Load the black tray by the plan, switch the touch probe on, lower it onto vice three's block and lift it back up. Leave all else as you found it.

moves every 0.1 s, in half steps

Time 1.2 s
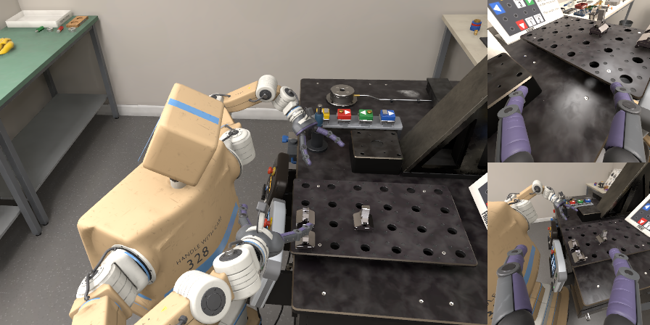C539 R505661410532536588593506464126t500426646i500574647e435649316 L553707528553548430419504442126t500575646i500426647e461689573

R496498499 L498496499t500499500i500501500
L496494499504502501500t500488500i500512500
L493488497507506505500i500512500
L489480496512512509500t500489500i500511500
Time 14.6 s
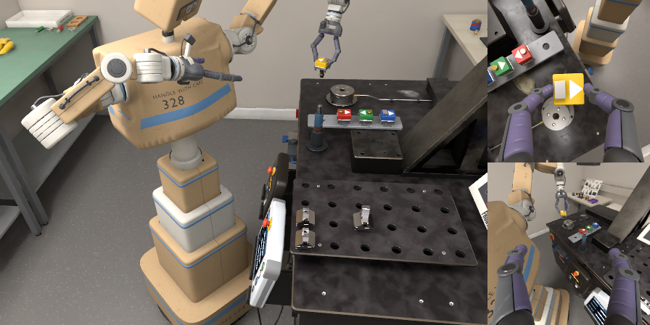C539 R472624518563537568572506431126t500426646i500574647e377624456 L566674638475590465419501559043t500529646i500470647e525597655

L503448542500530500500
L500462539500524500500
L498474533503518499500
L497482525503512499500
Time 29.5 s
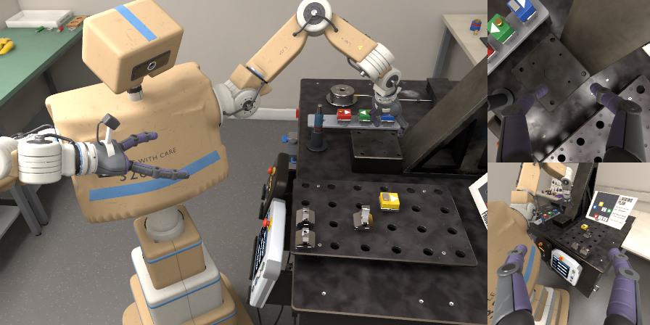C539 R450624425577537553555506417126t500426646i500574647e343624382 L601687535527593526568500427067t500542646i500459647e537595531

B445513532
L496496494 B451512528
B463510521
B477506513
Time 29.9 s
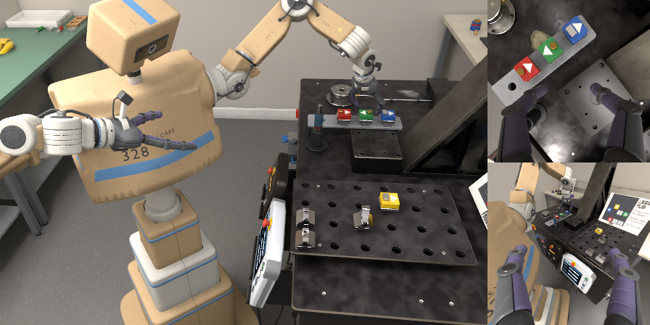C539 R451624444573537558560506420126t500426646i500574647e347624397 L594687564525593527573500432067t500542646i500459647e529595560

hold
hold
hold
hold
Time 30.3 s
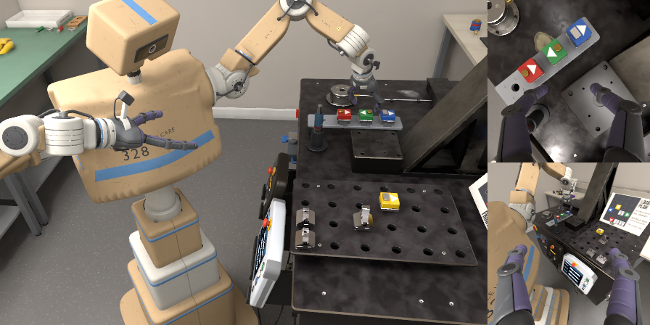C539 R451625445572536559561506421126t500426646i500574647e348624398 L593687567525593528574501432067t500542646i500459647e528595563

hold
hold
hold
hold
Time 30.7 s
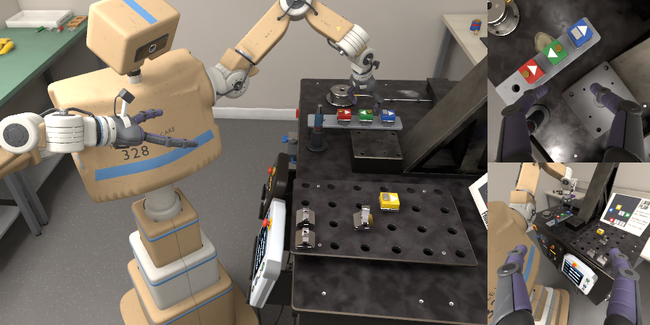C539 R451624446572537558561506421126t500426646i500574647e348624398 L593688568525593528574500432067t500542646i500459647e528596563

hold
hold
L502498507500506500500
L508500512500512500500
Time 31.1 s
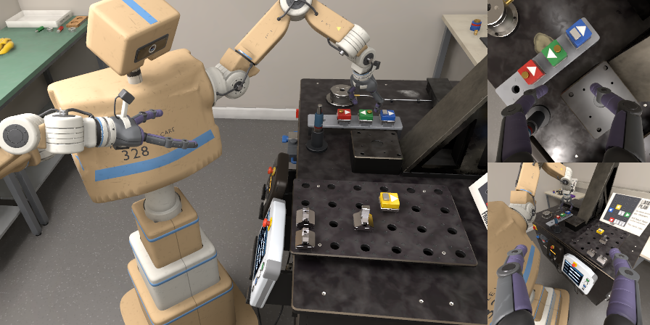C539 R451624446572537558561506421126t500426646i500574647e348624398 L594688568525593527572501430067t500542646i500459647e528596563

L517502517498520499500
L522504520497526501500
L529506524497532501500
L532506528499536502500
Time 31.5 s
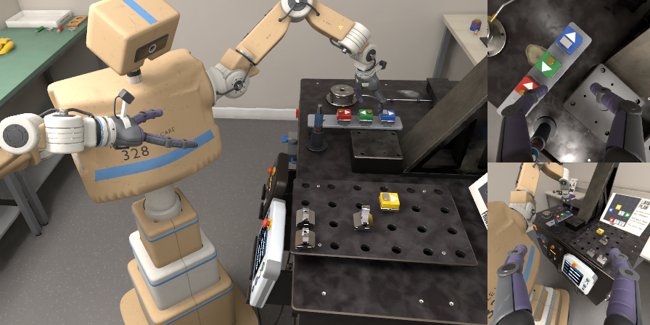C539 R451624446572537558561506421126t500426646i500574647e348624398 L599689572529594520557500418067t500542646i500459647e529598566

L535506531500536500500
L535506531498536499500
L535508531497538501500
L535508531499538502500
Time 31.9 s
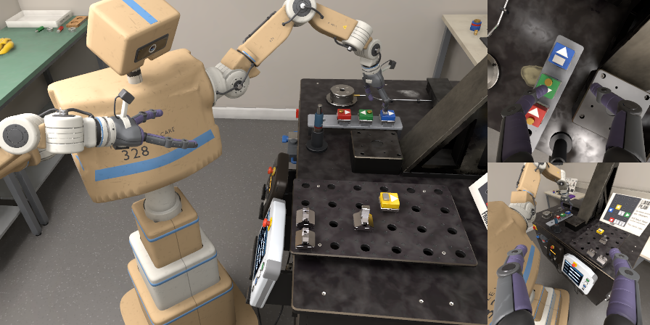C539 R451624446572537558561506421126t500426646i500574647e348624398 L608692578531594511533500406067t500542646i500459647e531602569

L535508531499536502500
L534506528499536502500
L534506528498538499500
L530506527500536500500
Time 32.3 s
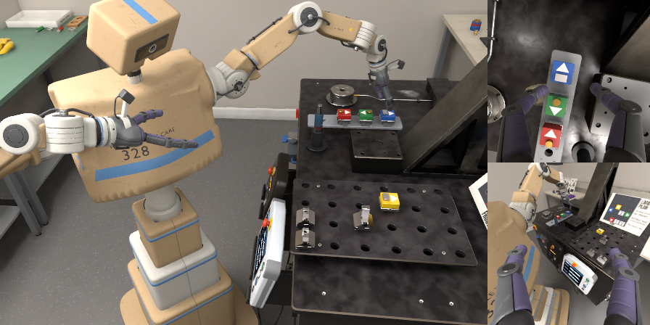C539 R451624446572537558561506421126t500426646i500574647e348624398 L615694583532595502507500400067t500542646i500459647e536610570

L526504526500532500500
L520502519500524500500
L516502515500518500500
L509500510500514500500
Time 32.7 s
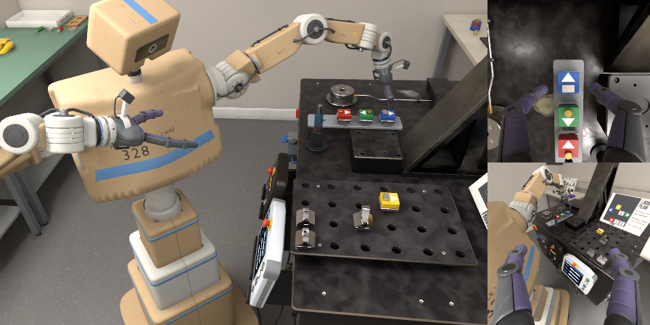C539 R451624446572537558561506421126t500426646i500574647e348624398 L620695587530595497490500401067t500542646i500459647e540618570

L502498505
hold
hold
L498516499
L498534499501502498500
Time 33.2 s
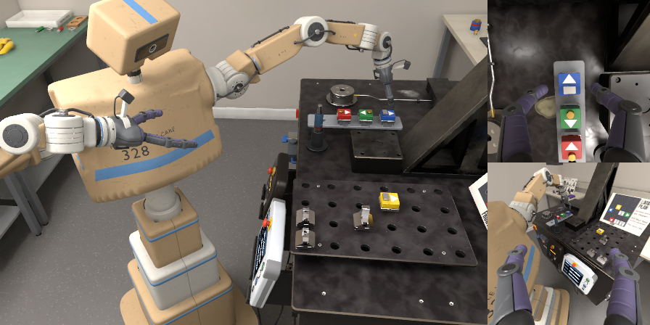C539 R451624446572537558561506421126t500426646i500574647e348624398 L621695587531595496488500401067t500542646i500459647e541621570

L498548499
L497544501
L496538500
L496526500
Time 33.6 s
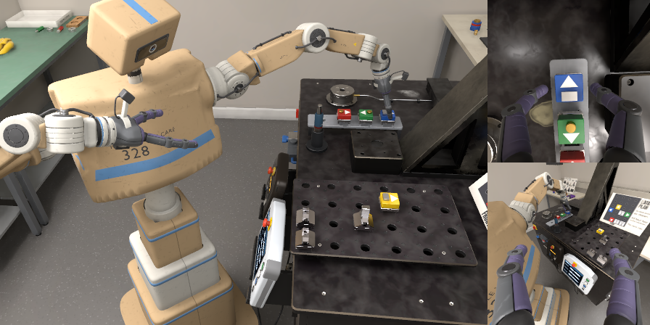C539 R451624446572537558561506421126t500426646i500574647e348624398 L621706587531595496487500401067t500542646i500459647e542626570

L496514500
L496506500
hold
hold
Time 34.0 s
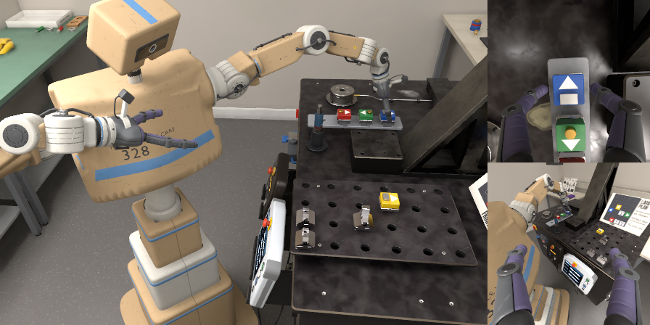C539 R451624446572537558561506421126t500426646i500574647e348624398 L621709587531595496487500401067t500542646i500459647e542627571

hold
Lt500488500i500512500
L496496500
Lt500488500i500512500
Lt500496500i500506499
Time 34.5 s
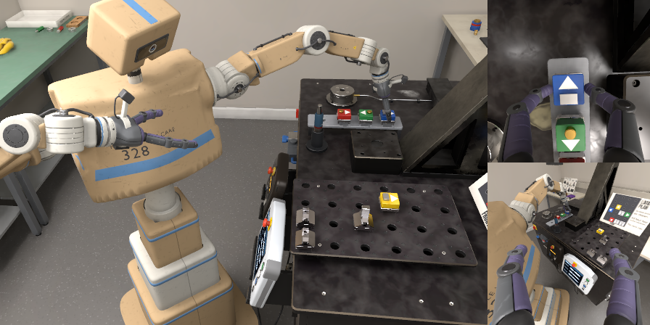C539 R451624446572537558561506421126t500426646i500574647e348624398 L621709587531595496487500401048t500532646i500468647e542627571

Lt500489498i500516496
Lt500481494i500528490
L496488500t500479493i500530489
L496470500t500480494i500529490
L496452500t500482495i500527492
